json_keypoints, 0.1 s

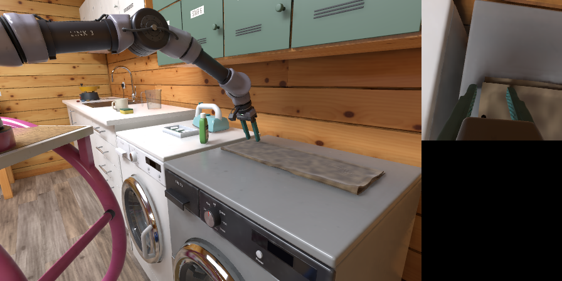R 840 527 23, 27 29 -92, 73 -68 0, 43. Camera 791 -479 284, -13 96 -26, 99 13 -3
{"arm": {"points": [807.7, 493.0, 133.8, 816.6, 548.8, 23.4, 862.9, 505.9, 23.5]}}

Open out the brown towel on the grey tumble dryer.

{"arm": {"points": [807.7, 494.5, 133.9, 816.7, 550.3, 23.4, 863.0, 507.5, 23.5]}}
